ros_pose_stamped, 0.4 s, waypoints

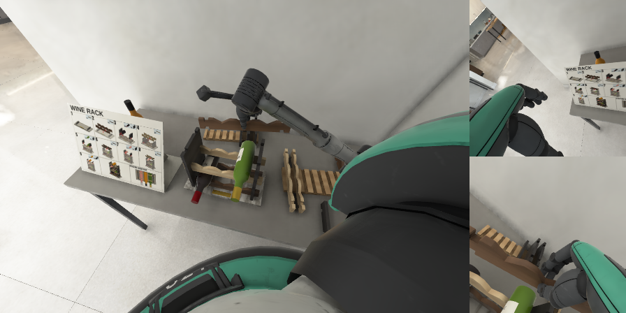R 445 -260 297, 8 -7 -99, 82 -56 10, 8, tips 15 35 124, 24 57 126, 7 58 125, -10 43 56, -22 42 51. L 484 355 567, 0 0 -100, -100 0 0, 96, tips 15 12 123, 21 -106 124, 4 -106 125, -13 -107 122, -28 -104 102. Base. Head -27 50. Camera 80 -35 657, 55 -29 -78, -45 -89 1
right_pose: {position: {x: 0.4453, y: -0.2604, z: 0.2972}, orientation: {x: 0.883, y: 0.467, z: 0.017, w: 0.048}}
right_gripper: {position: 0.0075}
right_thumb: {thumb_x: 0.0152, thumb_y: 0.0350, thumb_z: 0.1243}
right_index: {index_x: 0.0244, index_y: 0.0569, index_z: 0.1261}
right_middle: {middle_x: 0.0068, middle_y: 0.0582, middle_z: 0.1254}
right_ring: {ring_x: -0.0104, ring_y: 0.0433, ring_z: 0.0555}
right_little: {little_x: -0.0220, little_y: 0.0417, little_z: 0.0506}
left_pose: {position: {x: 0.4843, y: 0.3552, z: 0.5667}, orientation: {x: 0.707, y: -0.707, z: 0.000, w: 0.000}}
left_gripper: {position: 0.0960}
left_thumb: {thumb_x: 0.0150, thumb_y: 0.0120, thumb_z: 0.1231}
left_index: {index_x: 0.0211, index_y: -0.1057, index_z: 0.1242}
left_middle: {middle_x: 0.0040, middle_y: -0.1062, middle_z: 0.1253}
left_ring: {ring_x: -0.0126, ring_y: -0.1069, ring_z: 0.1215}
left_little: {little_x: -0.0282, little_y: -0.1044, little_z: 0.1022}
base: {forward: 0.0000, left: 0.0000, turn_left: 0.000}
head: {pan: -0.470, tilt: 0.873}

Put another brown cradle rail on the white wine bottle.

right_pose: {position: {x: 0.4707, y: -0.2196, z: 0.2705}, orientation: {x: 0.919, y: 0.390, z: 0.009, w: 0.053}}
right_gripper: {position: 0.0000}
right_thumb: {thumb_x: 0.0176, thumb_y: 0.0471, thumb_z: 0.1204}
right_index: {index_x: 0.0231, index_y: 0.0504, index_z: 0.1239}
right_middle: {middle_x: 0.0063, middle_y: 0.0542, middle_z: 0.1235}
right_ring: {ring_x: -0.0106, ring_y: 0.0436, ring_z: 0.0554}
right_little: {little_x: -0.0216, little_y: 0.0417, little_z: 0.0505}
left_pose: {position: {x: 0.4837, y: 0.3553, z: 0.5669}, orientation: {x: 0.707, y: -0.707, z: 0.000, w: 0.001}}
base: {forward: 0.0000, left: 0.0001, turn_left: 0.000}
head: {pan: -0.468, tilt: 0.872}
